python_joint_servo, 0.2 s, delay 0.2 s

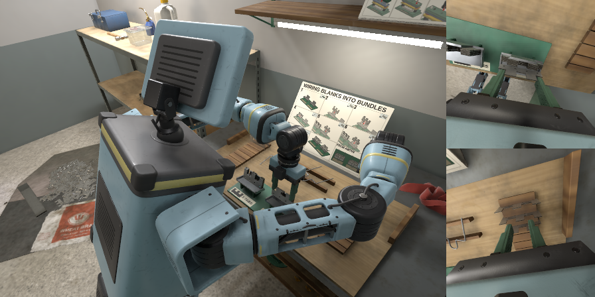R joints 114 31 -90 56 -89 90 -162, 647 -295 90, -1 1 -100, 12 -99 -1, 32. L joints 122 -8 -93 81 105 -87 94, 397 -130 127, -12 -1 -99, 11 -99 0, 64. Torso joints 430. Base. Camera -71 -578 800, 39 70 -60, 83 -55 -10
right.servo_j([1.985, 0.543, -1.578, 0.975, -1.558, 1.564, -2.830])
right.gripper.move(0.032)
left.servo_j([2.124, -0.133, -1.627, 1.405, 1.838, -1.513, 1.637])
left.gripper.move(0.064)
torso.move(0.430)
base.move(0.000, 0.000, 0.000)

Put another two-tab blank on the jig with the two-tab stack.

right.servo_j([1.978, 0.546, -1.580, 0.983, -1.563, 1.554, -2.824])
left.servo_j([2.117, -0.129, -1.632, 1.409, 1.829, -1.505, 1.637])
left.gripper.move(0.054)
